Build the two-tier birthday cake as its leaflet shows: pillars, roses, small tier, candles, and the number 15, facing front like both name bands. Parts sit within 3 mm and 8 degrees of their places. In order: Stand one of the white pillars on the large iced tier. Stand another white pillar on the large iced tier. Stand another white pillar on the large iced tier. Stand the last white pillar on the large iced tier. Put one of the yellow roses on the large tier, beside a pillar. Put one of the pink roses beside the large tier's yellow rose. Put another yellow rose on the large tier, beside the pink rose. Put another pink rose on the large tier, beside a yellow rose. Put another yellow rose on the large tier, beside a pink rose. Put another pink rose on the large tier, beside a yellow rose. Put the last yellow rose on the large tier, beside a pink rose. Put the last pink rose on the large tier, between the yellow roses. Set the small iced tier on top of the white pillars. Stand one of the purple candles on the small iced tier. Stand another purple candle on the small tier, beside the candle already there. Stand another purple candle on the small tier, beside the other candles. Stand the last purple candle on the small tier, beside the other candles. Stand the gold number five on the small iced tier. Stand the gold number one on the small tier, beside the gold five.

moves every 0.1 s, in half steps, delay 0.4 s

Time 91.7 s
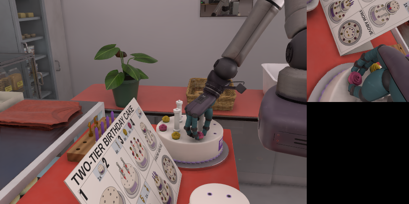C520 R536605457500600500414500450023t515526624i523563626m506565625r489543555l478542551e605479478

hold
R501500498t502512497i499492498m501496498
R501496498t501504499i500497499m500499499
Rt500499500i500501500m500501500
R501494498t500497500i500503500m499503500
R501490498t500495500i499505500m500505500
R501482498t500492499i500512499m500509500r500498504l501498504
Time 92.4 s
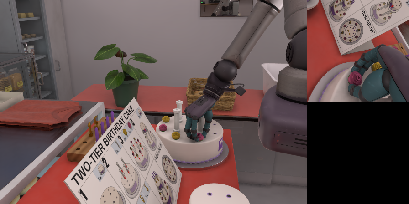C520 R536607457500600500414500450023t515526624i523563626m506565625r489543555l478542551e605481480

R501462498t500496500i500508500m501506501l500499503
R495440497501502498500r500498507l501498506
R474418495506512499500t501501500r500500504l500499503
R450404493509526497500r500500502l500500503
R422408498511540498500r500500502l500500502
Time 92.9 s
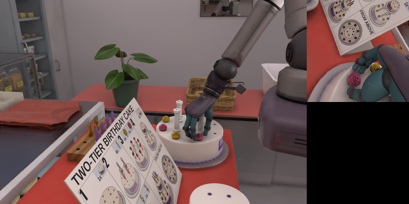C520 R536605457500600500414500450039t514519624i523573625m506573625r490542558l478541553e605479479

R401422509511548502500
R386442523507554504500r500500502
R379458537503556509500r500500502l501500501
R376474550501556510500
R378488558498556511500
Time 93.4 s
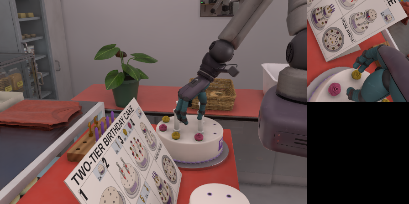C520 R530590457502600504408504460040t515519624i523574626m507574626r490541563l478540558e602465466

R380504565494556508500
R384518570493558507500e405536523
R391530574494558506500e397542521
R396542577494560501500e390548514
R404554580496560499500e379550501
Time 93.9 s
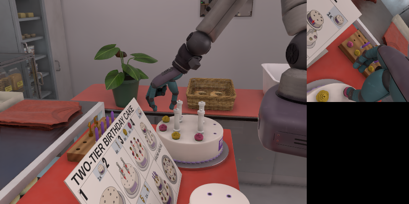C520 R504582466500600505400500500040t515519624i523574626m507574626r490541566l479539559e588461462

R410562582495560497500e372556490
R415566585498560496500e371562484
R418564587498562496500e382570486
R424556589501560498500
R434544586501556498500
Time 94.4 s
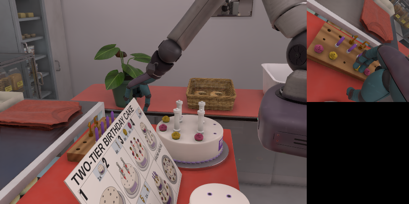C520 R482590481499600500408499540040t515519624i523574626m507574626r490541566l479539559e566468465

R453528567503542499500
R470514545502528501500
hold
R495500511
hold
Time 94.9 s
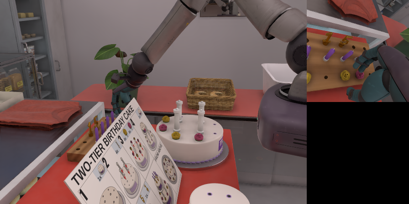C520 R467600496501600499429501571040t515519624i523574626m507574626r490541566l479539559e545481463

hold
hold
hold
hold
hold
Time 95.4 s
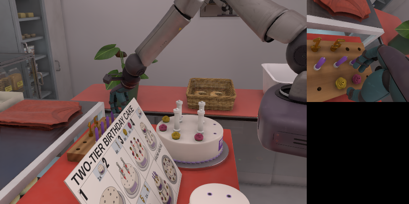C520 R463602502500600499438501579040t515519624i523574626m507574626r490541566l479539559e541486464

R503526499
R504554501503502499500
R504578501
R502584501
R501574498
R503558499
R503538499
R503524499
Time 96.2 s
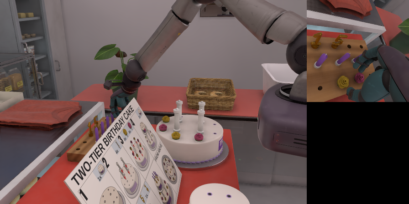C520 R464607502500600500439500579040t515519624i523574626m507574626r490541566l479539559e538490464

hold
hold
hold
Rt500504500i500493499m500494499
hold
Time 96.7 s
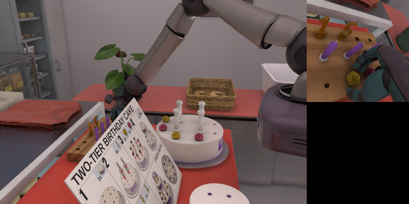C520 R463620502501600501439500579040t515519624i523574626m507574626r490541566l479539559e534498465

Rt500504501i500494500m500494500
Rt500503500i500496500m500495500
Rt500504500i500496500m500495500
Rt500505500i500495500m500495500
Rt499500500i500495500m500498500
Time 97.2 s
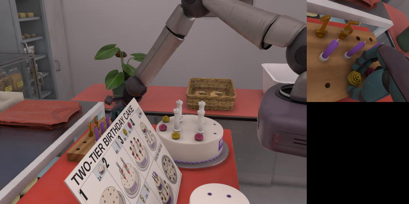C520 R463621502500600501439500579031t515522624i523568625m507569625r490541566l479539559e534499465

Rt500504499i500499499
R503500499t501510498i499498499m500497498r500500498l500500499
Rt502516496i499496498m499494497r500500497l500500497
R503496499i499494498l501500497
R503482499t501514496i499492498m500492497r500500497
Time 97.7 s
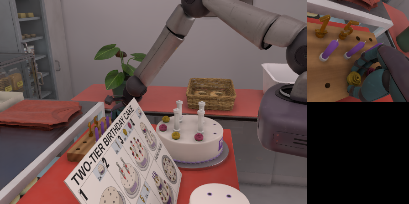C520 R463621502500600501439500579025t515524625i524564626m507564626r490541566l479539559e534499465

R503462499r500500497l501501498
R504428498l500500498
R511400495500502500500r500501497l500500498
R530380487500510500500l500500498
R555376479500518500500
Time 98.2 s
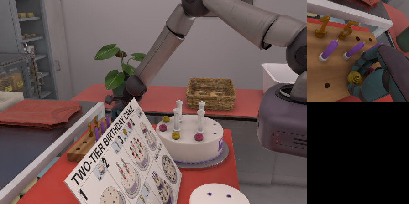C520 R463620502500600501439500579022t515527624i523565625m506564625r490541562l479539556e534498465

R579380468500528500500m499493498r500501497l500501498
R596386463500534500500
R604392459498536499500
R610396458498538499500r500501499l500501499
R615408457498542499500
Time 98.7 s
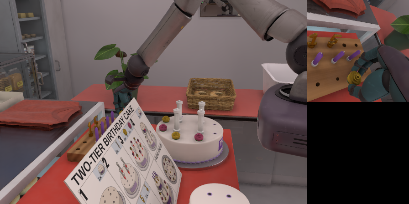C520 R467602501500600501442499582022t515526624i524564625m507563625r490541559l479540553e541483461

R622426454498544499500
R630452449498546499500
R635474448498548499500
R638490448500550500500
R641496447501550498500
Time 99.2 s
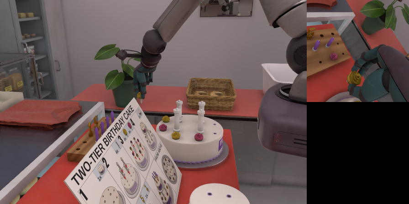C520 R489579492500600501467499594022t515527624i524564625m506563625r490543556l478542551e555462450

R641500447501550498500
R641502447498550499500
R641504447498552499500
R641510447498552499500
R637530449500550500500
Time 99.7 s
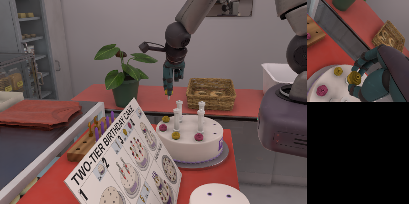C520 R515574482499600501499499600022t515527624i524564625m506563625r490543556l478542551e566451438

R626554454501544498500
R595578465501534498500
R563592477498522499500
R534598489498512499500
R516594494
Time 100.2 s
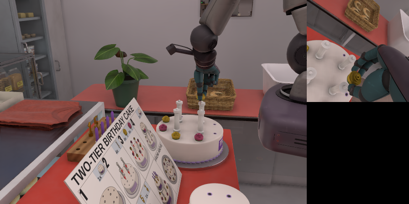C520 R542577472499600500533500595022t515527624i524564625m506563625r490543556l478542551e573446429

R509574497
R504548498
R504524498
R503510499
hold
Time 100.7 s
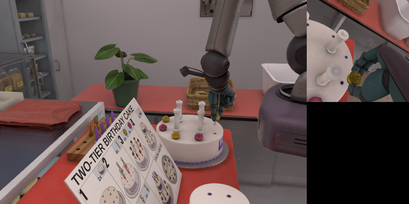C520 R552595468500600500545500590022t515527624i524564625m506563625r490543556l478542551e559455441

hold
hold
hold
hold
R504504501
